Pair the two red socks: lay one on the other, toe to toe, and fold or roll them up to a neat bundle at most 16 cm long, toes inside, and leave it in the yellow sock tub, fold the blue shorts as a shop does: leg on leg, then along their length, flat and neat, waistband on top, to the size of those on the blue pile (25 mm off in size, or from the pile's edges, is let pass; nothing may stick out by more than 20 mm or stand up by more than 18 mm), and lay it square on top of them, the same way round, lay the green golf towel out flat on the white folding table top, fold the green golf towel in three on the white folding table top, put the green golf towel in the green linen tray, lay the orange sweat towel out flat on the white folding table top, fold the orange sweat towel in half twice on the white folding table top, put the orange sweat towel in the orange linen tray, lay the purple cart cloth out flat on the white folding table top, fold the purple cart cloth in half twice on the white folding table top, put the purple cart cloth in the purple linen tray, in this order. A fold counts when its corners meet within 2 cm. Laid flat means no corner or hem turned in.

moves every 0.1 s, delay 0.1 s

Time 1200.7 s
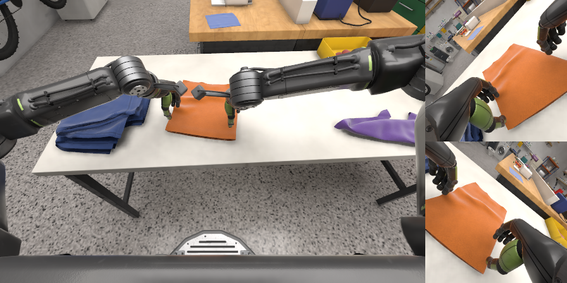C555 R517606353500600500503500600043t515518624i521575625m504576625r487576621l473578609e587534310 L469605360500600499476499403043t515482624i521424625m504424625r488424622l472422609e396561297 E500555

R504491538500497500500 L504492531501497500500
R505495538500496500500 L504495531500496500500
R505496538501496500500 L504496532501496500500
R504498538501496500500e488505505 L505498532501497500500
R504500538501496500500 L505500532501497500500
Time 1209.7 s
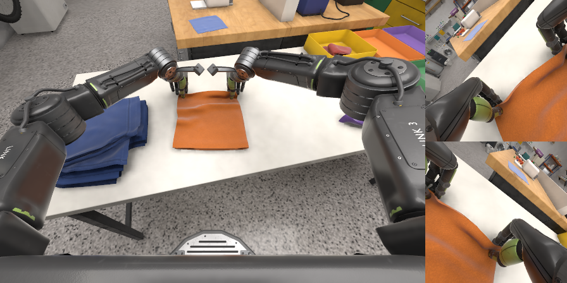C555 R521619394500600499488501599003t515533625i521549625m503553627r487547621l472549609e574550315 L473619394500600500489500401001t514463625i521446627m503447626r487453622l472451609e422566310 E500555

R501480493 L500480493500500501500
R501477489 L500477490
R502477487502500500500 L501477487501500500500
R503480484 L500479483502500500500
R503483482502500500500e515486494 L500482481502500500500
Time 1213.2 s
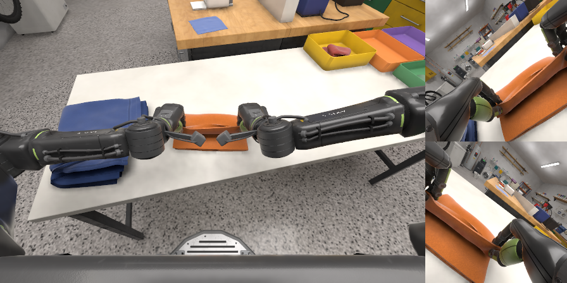C555 R525611342496595532488468594002t516534625i521549625m503554627r487547621l472549609e603549303 L477610342504595532491532406000t514462625i521446627m503448626r488453622l472451609e396573293 E500555

R501506494 L500506494
hold
L500500498
hold
hold
R500501499 L500501499
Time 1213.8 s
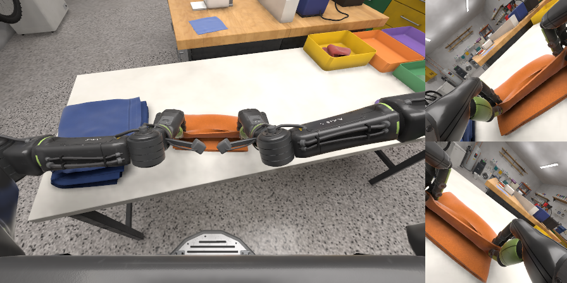C555 R525612341496595532488468594002t516534625i521549625m503554627r487547621l472549609e604550302 L477612340504595532491532406000t514462625i521446627m503448626r488453622l472451609e396574292 E500555

R500503498 L500503498
R501506497 L500506497
R501507497 L500508496
R500507497 L500508497
R500507497501500499500 L500507497500500501500
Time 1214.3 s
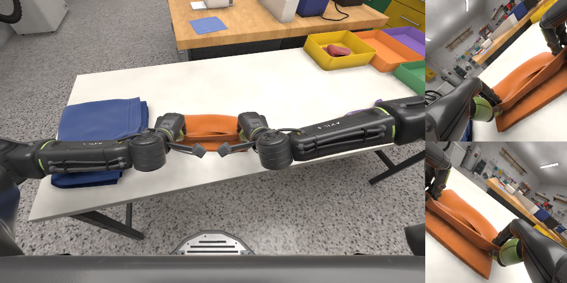C555 R525615340496595532488468594002t516534625i521549625m503554627r487547621l472549609e603552303 L477615339504595532490532406000t514462625i521446627m503448626r488453622l472451609e396576291 E500555

R501506498 L500506498
R500504499 L500504499
L499501499
hold
hold
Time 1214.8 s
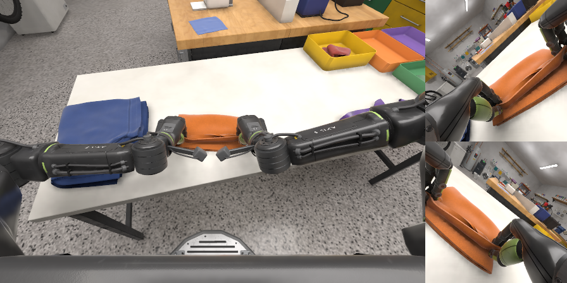C555 R525617340496594533488467594002t516534625i521549625m503554627r487547621l472549609e603554303 L477617339503595532490532406000t515461625i521447626m503448626r488453622l472451609e397578291 E500555

R501500498498500500500 L499500499499500500500
R501500497496500500500t500512496i500496498m501496497r500503501l500503500 L499500497497500500500t501489496i499507497m501503498r500497500l500498500
R501499496494500499500t499502499i500507501m501505498r500511501l499508501 L499499496495500501500t501501498i500495500m500494499r500488500l499488501
R501499495493500499500t499501499i500509500r500508500l500510500 L499499495493500501500t500501499i500497499m500495499r500492500l500491500
R501499494492500499500t499489499i500522500m501515499r500522500l500517500e500489501 L499499494492500501500t500515500i499489499m500484500r500482500l500485500
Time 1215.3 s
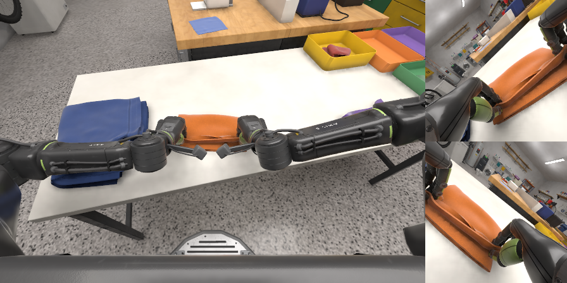C555 R526618338497596526488474596005t516533625i521550626m504557626r487553622l472554609e603553303 L477617338503596527490527404001t515461624i521444626m504446625r487447622l471445610e397577291 E500555

R501499494491500499500t499498499i500513499m500505499r501509500l501506500 L499499494491501501500t500508501i500493499m500492500r500494500l501495499
R501500494492500499500t500487500i499522497m501515499r501513500l500514500 L500499494492501500500t500516500i499481498m501482499r500485500l500487500
R501499495493501500500t500496500i499512497m500505499r500504500l500507500 L500498495494500500500t500503500i500489499m501491500r500496500l501495500
R501499496495500500500t500488500i499520496m500514499r500511500l500514500 L500499496495500501500t500512500i499480498m500486500r500490500l500488500e501494503
R501499497497500499500t500492500i499514498m500511499r500509500l500510500 L500499498497500501500i499485499m500494501r500490499l500490500e501494503
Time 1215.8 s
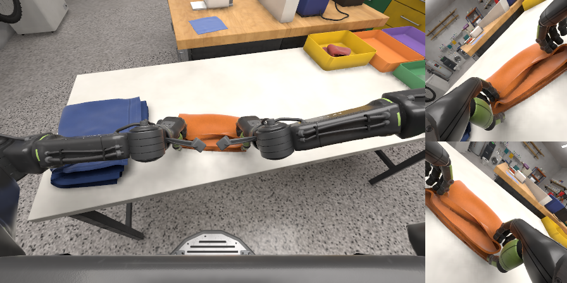C555 R526618335498599512488488599035t515524624i520575623m504572625r488569622l472571609e603548303 L477617334502599513489513401033t515475625i521427624m505427625r487432622l472430610e397574292 E500555

Ri500511500m500510500r500507500 Li499487499
Ri501499503m500501501
Ri501492503m500496501 Li501498501
Ri501490503 Li501504502
Ri500492501 Li501508502m499500500
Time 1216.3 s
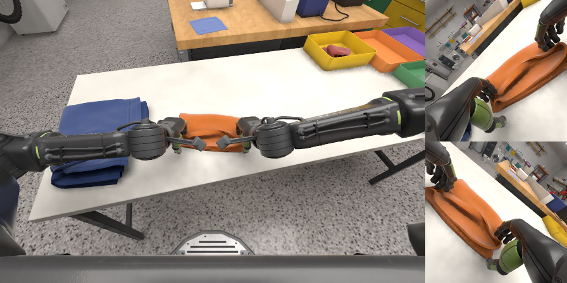C555 R527618335499599510488490599050t515516624i521583624m504579625r488578622l472580610e603548303 L477618334501599511489511401051t515483625i520413624m504422625r487422621l472421610e397573293 E500555

Ri500494501 Li501509502
Li500508501
Ri500496500 Li500506500
Li500505500
Ri500498500
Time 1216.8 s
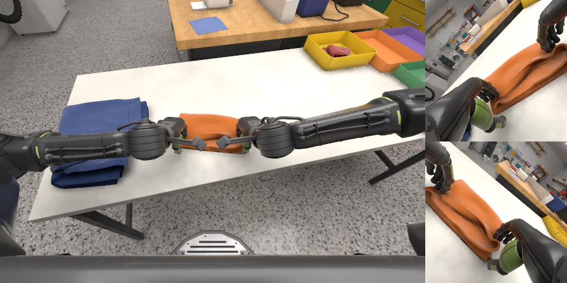C555 R526618335499599510488490599046t515516624i521576625m504578625r488578622l472580610e603548303 L477618334501599511489511401045t515483625i521424626m503422625r487422621l472421610e397573293 E500555

Li500502500
Li500501499
R500499498i499500500 L500499498
R499499497i500501500 L500499496499500500500i500500499
R499498495 L500499494
R499497492 L499498493i499499500
R499496491500500501500 L499497491
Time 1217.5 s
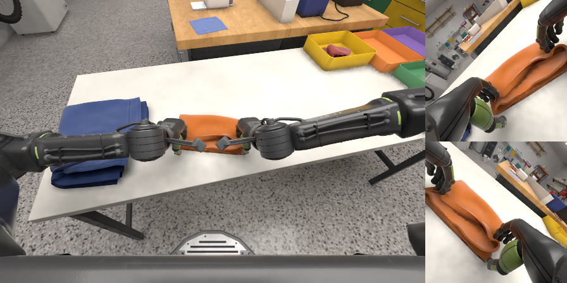C555 R526617333499599510488490599046t515516624i521577626m504578625r488578622l472580610e603548303 L476617332501599510489511401045t515483625i521424625m503422625r487422621l472421610e397573293 E500555

R498495491 L499497490
R499494490 L499496490
R499494490i500500499 L500494490
R499493492 L500493492i501500500
R500492494i500501500 L500492494
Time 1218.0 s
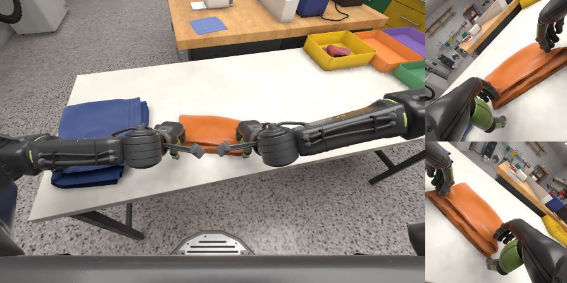C555 R525615328498599510488490599046t515516624i521576625m504578625r488578622l472580610e603548303 L476616328501599511489511401046t515483625i520423625m503422625r487422621l472421610e396574292 E500555

R500491496 L500491496
R500491497 L500490497
R500490497 L500490498
R500489498 L500490498
R500490498 L500489498
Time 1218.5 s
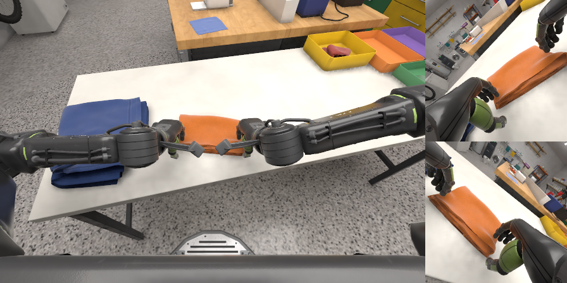C555 R525610327498599510488490599047t515516624i521578625m504578625r488578622l472580610e604546302 L476611326501599510489510401046t515483625i521423625m503422625r487422621l472421610e396572293 E500555

R500491498e499491500 L500489499
R500492499 L500491499
R500493500 L500493499
L500495499
R500498499
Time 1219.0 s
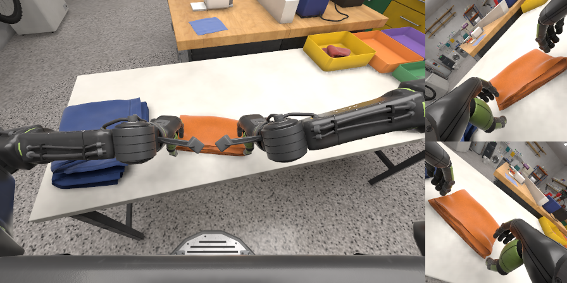C555 R525607327498599510488490599047t515516624i521578625m504578625r488578622l472580610e604543302 L476607326501599510489510401046t515483625i521423625m503422625r487422621l472421610e396570294 E500555

L500498499500499499500
L500499499
L500499499500500500500
Rt500502500i500499500r500499500l500499500
R499501497499501499500t501507500i500496500m500499500
R498504495t500501500i500499500m499500500r500497500l500497500
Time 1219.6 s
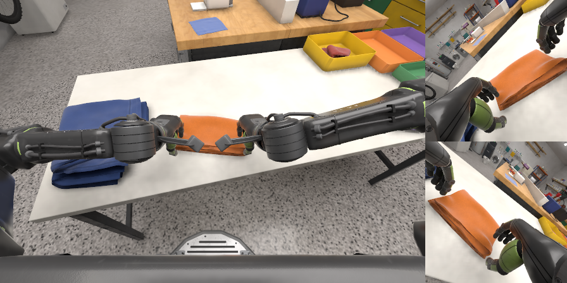C555 R525607327498599510488490599046t515517624i521577625m504578625r488577622l472580610e603543303 L476607326502599510490510401046t515483625i521423625m503422625r487422621l472421610e396570294 E500555

R497507494498502499500t500505500i500497500m500498500r500498500
R498510494t499500500i500499500m500500501
R499511494499501500500t500505500i500496500m500499500
R501511494t500498500i500500499m500498500
R501512494i500501500
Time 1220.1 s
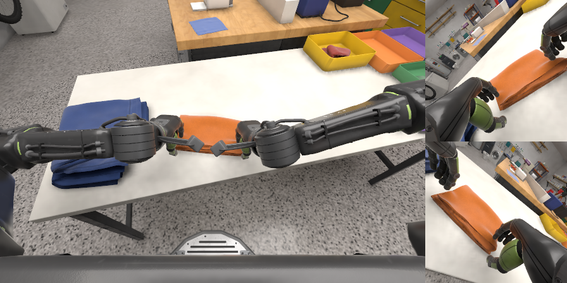C555 R524612324500600507491493599038t515522624i521573625m504577626r488575622l472577610e601547304 L476607326502599510490510401046t515483625i521423625m503422625r487422621l472421610e396570294 E500555

R501512495
R501510496
R501508497
R501506497
R501503498
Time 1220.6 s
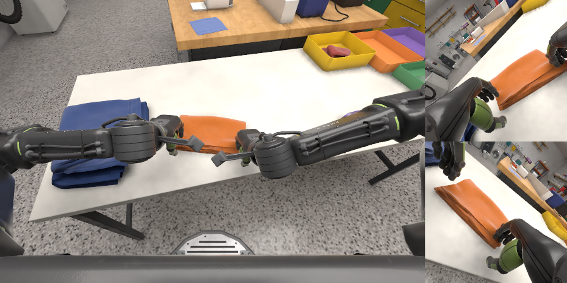C555 R525618322500600507491493599041t515519624i521575625m504575625r488575622l472577610e601550304 L476607326502599510490510401046t515483625i521423625m503422625r487422621l472421610e396570294 E500555

hold
hold
hold
Ri500499500
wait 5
R500496499
R501492500500499500500i500501500l501501500
